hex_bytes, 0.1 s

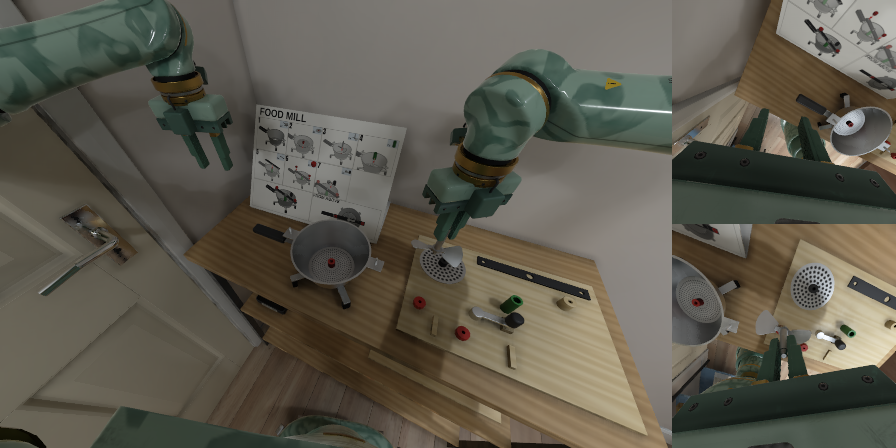R 192 295 259, 1 100 -1, 98 -1 18, 11. L -247 246 406, 1 100 0, 99 -1 -14, 42. Base. Camera 493, 0 73 69, 100 0 0

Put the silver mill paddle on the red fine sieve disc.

8666E97E5800800800FFF8008008008008008009E6800800800
